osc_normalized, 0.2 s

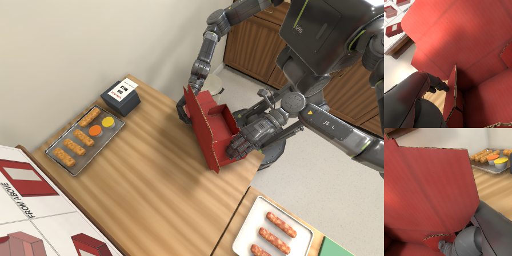R 565 88 909, -1 84 -54, 100 -1 -3, 1, tips 15 33 123, 21 49 124, 3 49 124, -12 50 121, -27 48 109. L 446 264 941, 39 13 -91, -90 -15 -40, 96, tips 15 13 123, 19 -93 127, 4 -106 125, -12 -107 121, -28 -105 102. Base. Camera 682 444 1539, -15 -45 -88, -94 34 -1

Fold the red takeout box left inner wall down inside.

[0.000, 0.000, 0.000, 0.000, 0.000, 0.000, 1.00, 0.000, 0.000, 0.000, 0.000, 0.000, 0.000, 0.000, 0.000, 0.000, 0.000, 0.000, 0.000, 0.000, 0.000, 0.000, 0.034, -0.046, -0.007, 0.129, 0.000, 0.051, -0.99, 0.000, 0.000, 0.000, 0.007, -0.004, -0.002, 0.000, 0.000, 0.000, 0.000, 0.000, 0.000, 0.000, 0.000, 0.000, 0.000, 0.000, 0.000]
